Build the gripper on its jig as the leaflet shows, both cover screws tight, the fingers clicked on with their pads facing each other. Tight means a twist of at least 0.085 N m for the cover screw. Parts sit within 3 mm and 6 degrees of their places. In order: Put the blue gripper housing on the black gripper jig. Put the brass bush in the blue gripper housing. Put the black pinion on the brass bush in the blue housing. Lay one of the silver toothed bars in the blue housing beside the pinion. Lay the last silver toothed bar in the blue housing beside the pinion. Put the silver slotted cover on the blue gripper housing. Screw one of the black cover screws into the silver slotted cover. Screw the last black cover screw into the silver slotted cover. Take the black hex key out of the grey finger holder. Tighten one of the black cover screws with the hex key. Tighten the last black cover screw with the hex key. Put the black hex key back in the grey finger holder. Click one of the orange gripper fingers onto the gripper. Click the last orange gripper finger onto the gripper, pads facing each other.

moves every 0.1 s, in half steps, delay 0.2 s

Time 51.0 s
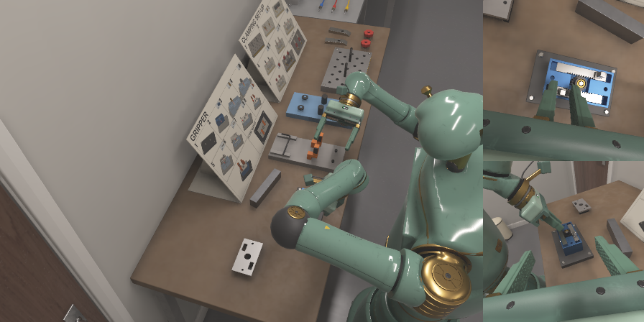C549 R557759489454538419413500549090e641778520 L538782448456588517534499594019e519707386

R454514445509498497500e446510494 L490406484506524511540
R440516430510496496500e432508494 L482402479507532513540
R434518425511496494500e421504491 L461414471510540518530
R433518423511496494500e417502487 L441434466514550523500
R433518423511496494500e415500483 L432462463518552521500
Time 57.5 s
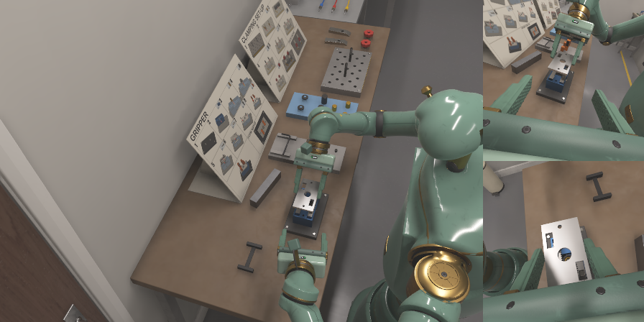C549 R537775453477573436406500534059e604771521 L530754409515534593599500484089e544721291

hold
hold
hold
R500506497
R499514499
R499516499
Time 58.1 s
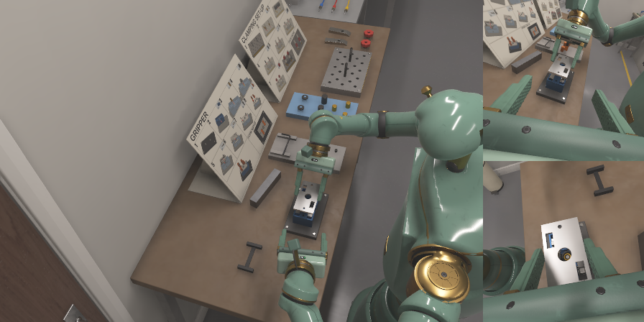C549 R537778454477573436406500534059e605772521 L530754409515534593599500484089e544721291

R500514500e504510493
R501512499e504510493
R500512500501500501500e504506496
R500512500
R503512500
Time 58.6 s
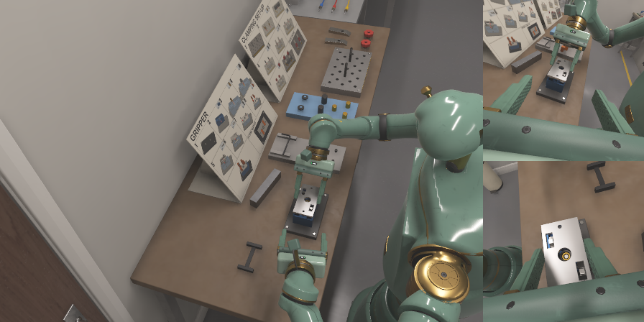C549 R537782453477573436406500534059e607774519 L530754409515534593599500484089e544721291

hold
hold
hold
R500504500
R500508500
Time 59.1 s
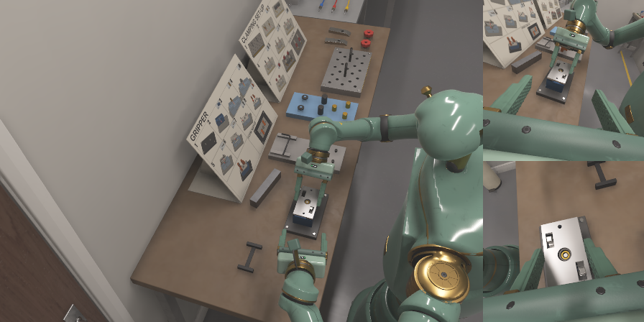C549 R537784453477573436406500534059e607774519 L530754409515534593599500484089e544721291

R500512500
R499514501
hold
R500514500
hold
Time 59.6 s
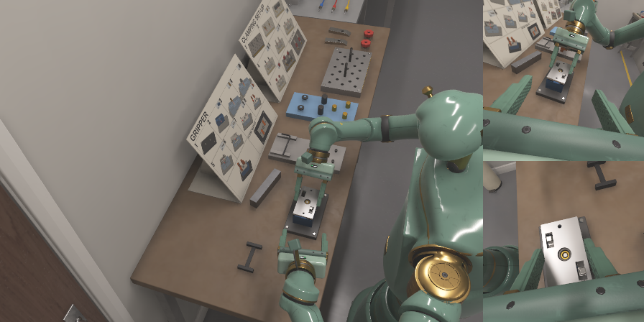C549 R537784453476572435406499534059e608775519 L530754409515534593599500484089e544721291

hold
R500496500
R500482500
R500476500
R503484500
